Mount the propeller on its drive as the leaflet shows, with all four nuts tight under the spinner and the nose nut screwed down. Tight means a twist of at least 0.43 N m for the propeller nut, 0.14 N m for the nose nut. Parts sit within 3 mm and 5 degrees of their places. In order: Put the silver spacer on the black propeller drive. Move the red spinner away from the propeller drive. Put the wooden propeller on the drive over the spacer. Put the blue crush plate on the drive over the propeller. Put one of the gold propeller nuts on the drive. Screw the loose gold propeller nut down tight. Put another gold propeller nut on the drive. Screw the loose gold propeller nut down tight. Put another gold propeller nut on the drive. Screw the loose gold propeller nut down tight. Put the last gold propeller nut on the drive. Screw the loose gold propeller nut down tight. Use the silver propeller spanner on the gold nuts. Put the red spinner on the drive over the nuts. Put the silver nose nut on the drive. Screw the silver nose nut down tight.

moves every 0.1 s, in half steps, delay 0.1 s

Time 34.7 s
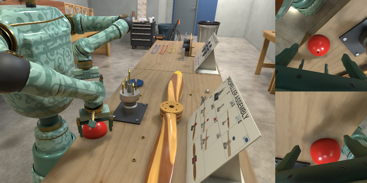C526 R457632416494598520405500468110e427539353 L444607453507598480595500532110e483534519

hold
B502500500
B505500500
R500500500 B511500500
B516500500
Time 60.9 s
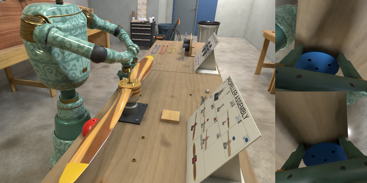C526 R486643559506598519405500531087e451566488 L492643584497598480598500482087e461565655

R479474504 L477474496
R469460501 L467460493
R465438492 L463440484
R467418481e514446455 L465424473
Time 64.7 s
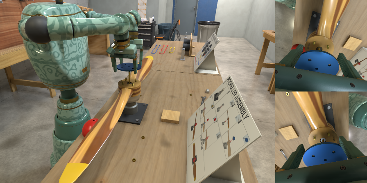C526 R487581463507598519404501528087e418527420 L492582488498598481599500486088e479538569

R501510507 L497506498
R501510507503500499500 L498508496
R502506505503500499500 L499506497
R500504504 L498504496
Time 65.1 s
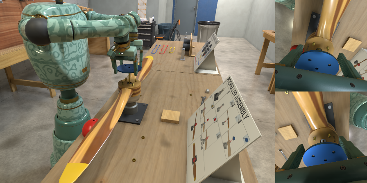C526 R487584464507598520404501528087e418528420 L492583488498598482599499486088e479538569

R499502506 L496504495
hold
hold
hold
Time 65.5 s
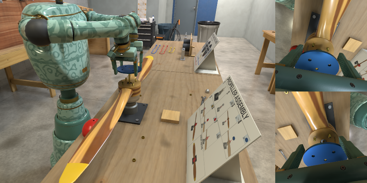C526 R487584464507598521404501528087e418529420 L492584488498598482599499486088e479539569

R499506506 L498504496
R499514506 L498512496
R499526506 L498524496
R499536506 L498534496
R497542505 L498540496
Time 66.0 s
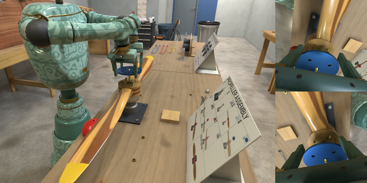C526 R487587464507598521404501528087e418530420 L492587488498598482599499486088e479541569

R497540505 L498540496
R497532505 L498530499
R498520503 L498520499
R498508503 L498508499
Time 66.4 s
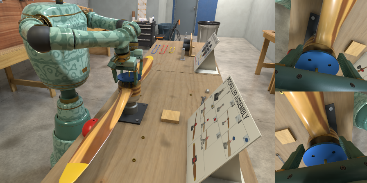C526 R487595464507598521404501528088e418534420 L492595488498598482599499486088e478545569

R498502503
hold
L500498500
hold
R501502503503498499500 L500502500500498500500
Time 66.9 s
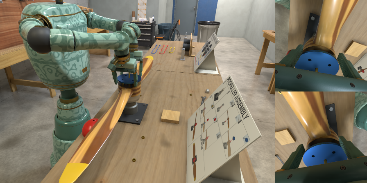C526 R487597464507598521404501528087e418535420 L492596488498598481599499486087e478546569

R502506504 L498506499501498498500
R501508503 L498506499
R501506503500498500500 L498504499
R500504504500496500500 L497502498498498499500
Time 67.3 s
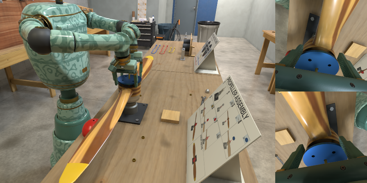C526 R487598463507597522404501527087e418536420 L492598488499598482599499487087e478547569

R500502504 L497502498500496500500
R498502503501500498500 L498502499499500502500
R497502505503506499500 L501502498499506502500
R498502503502504501500 L501502498
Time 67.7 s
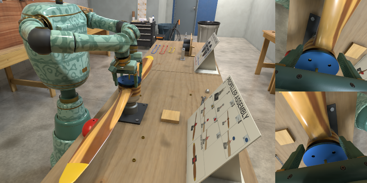C526 R487599464508597522404502527087e418536420 L492599488498598482599499486087e478547569

R501502503500498500500 L498502499498498499500
R501506503 L498506499
R500508504 L498508499
R500508504 L499508497
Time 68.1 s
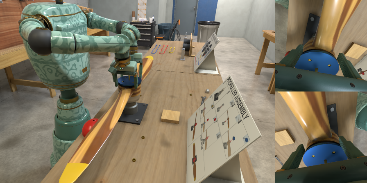C526 R487600464507597521404502527087e418537420 L492600488499598482599499487087e478548569

R500508504 L499508497
R500508504 L498508499
R500506504 L498506499
R500504504
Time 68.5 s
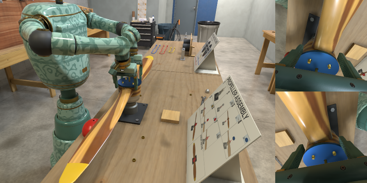C526 R487602464507597521404501527087e419537420 L492602488499598482599499487087e478549569

R500500504502500501519 L498500499500500500519
hold
hold
hold
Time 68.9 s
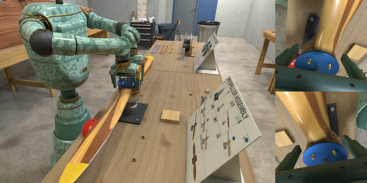C526 R487602464507597522404501527106e419538420 L492602488499598482599499487106e477549569

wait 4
R497500501
hold
hold
hold
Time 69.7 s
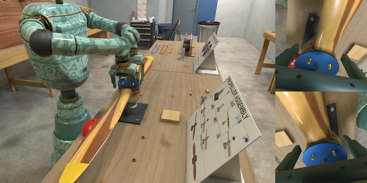C526 R487603464507597522404501527106e419538420 L492602488499598482599499487106e478549569

R498496495500500500504 L500494504500500500504
R497488489 L500488512
R494474478 L500478528
R492460470 L503468548
R493448468 L504458574503500499500
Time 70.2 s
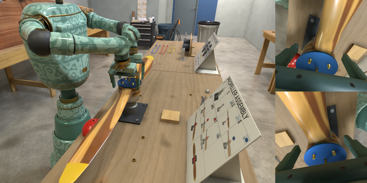C526 R486599461507597522404501527110e416536419 L492599492499598482599499487110e481548575

R492442473 L503454596
R495450481 L504456615506500501500
R496464491 L503460626508500502500
R498482496 L500462631509500500500
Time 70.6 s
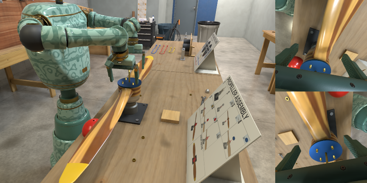C526 R485590456507597522404501527110e414532417 L493591509500599484599498487110e485544590

L497462631509500500500
L497464631509500500500
L499466632511500501500
R499498502 L498466637511500501500
